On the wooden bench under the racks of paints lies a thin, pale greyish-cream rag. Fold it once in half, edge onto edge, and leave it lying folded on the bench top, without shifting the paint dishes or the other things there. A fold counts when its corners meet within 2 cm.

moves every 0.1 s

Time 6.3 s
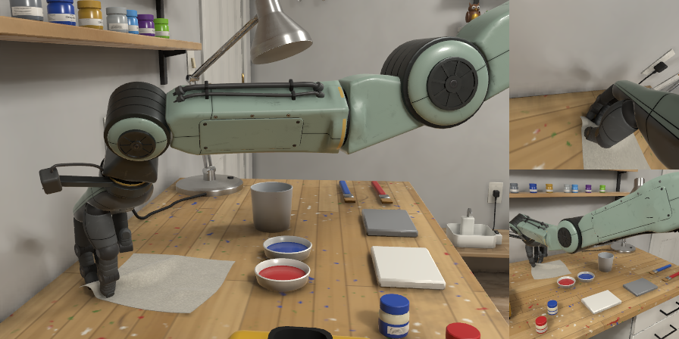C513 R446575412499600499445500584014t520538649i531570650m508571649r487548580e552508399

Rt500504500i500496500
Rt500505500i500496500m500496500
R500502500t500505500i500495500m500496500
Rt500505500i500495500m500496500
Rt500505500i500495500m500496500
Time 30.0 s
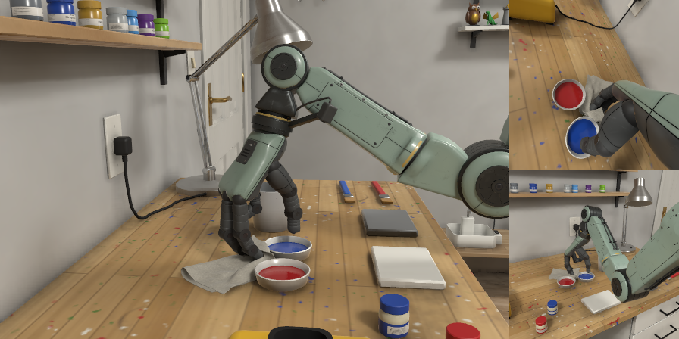C513 R506569438530594516417534455060t519516648i531596650m508595650r486548580e585544426

R500493500500505502500
R500489501500509503500
R499485502499512505500
R497482502499515507500
R495481503500516507500
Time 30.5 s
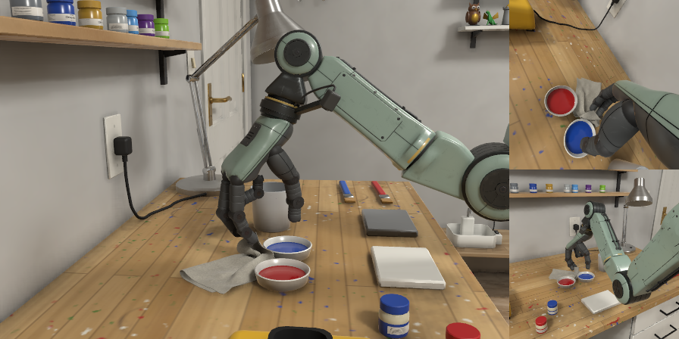C513 R505562439524596510408526472060t519516648i531596650m508595650r486548580e587545426

R493482503500515506500
R491483503499515506500
R489484504499516507500
R488486505500516507500
R487487505500516507500
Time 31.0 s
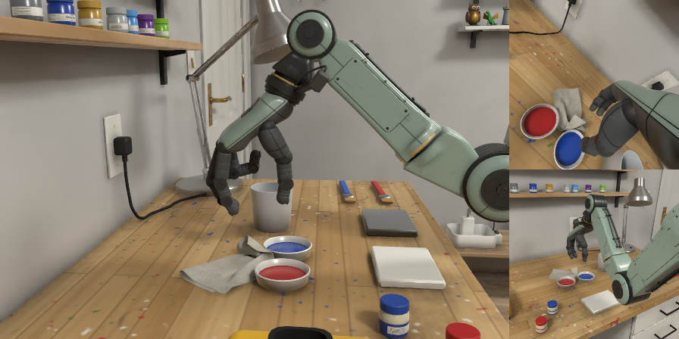C513 R499553441514599503401514501060t519516648i531596650m508595650r486548580e587545425

R486488505500516507500
R486490505500515507500
R486492505500514507500
R488493505500512506500
R491495503500509504500
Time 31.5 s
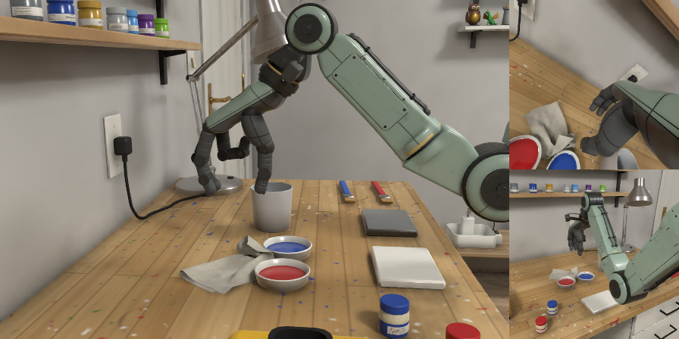C513 R491548443502600500404502529060t519516648i531596650m508595650r486548580e585544423

R494497502500506502500
hold
R499500500500500501500
hold
hold
